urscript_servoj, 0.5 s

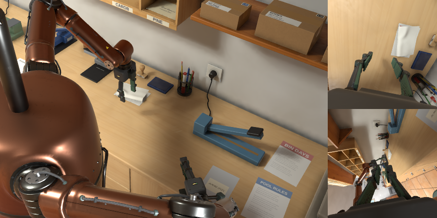R joints 99 54 -130 99 -129 -49 117, 480 -19 265, 1 97 -22, 10 -22 -97, 17. L joints -18 103 -15 128 73 -55 -6, 346 542 129, 7 7 -99, 72 69 10, 70. Torso joints 547. Camera 196 -804 1348, 17 69 -70, 98 -20 5
servoj([1.7241, 0.9350, -2.2719, 1.7218, -2.2581, -0.8522, 2.0358]) # right
rq_move(224) # right
servoj([-0.3086, 1.8028, -0.2565, 2.2426, 1.2726, -0.9673, -0.1002]) # left
rq_move(126) # left
set_torso([0.547])

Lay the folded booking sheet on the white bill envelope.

servoj([1.7250, 0.9356, -2.2722, 1.7231, -2.2573, -0.8504, 2.0354]) # right
servoj([-0.3508, 1.8553, -0.2370, 2.2670, 1.2937, -0.9214, -0.0789]) # left
